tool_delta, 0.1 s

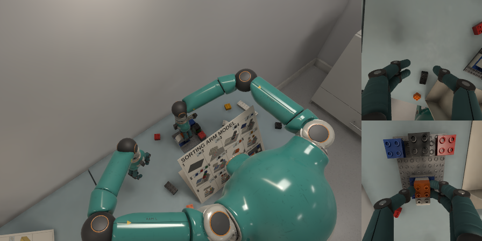R -80 1059 546, 0 100 0, 55 0 -84, 25, tips 0 -20 145, 12 22 146, -12 22 146. L -264 979 338, 0 100 0, 56 0 83, 46, tips 0 32 146, 12 -31 147, -12 -31 147. Base. Camera 1932, -8 86 51, 100 9 0

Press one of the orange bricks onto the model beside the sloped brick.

R499500501500500500487t500503499i500497499m500497499 L500500500500500500499t500500500i500501500m500500500 B500500500
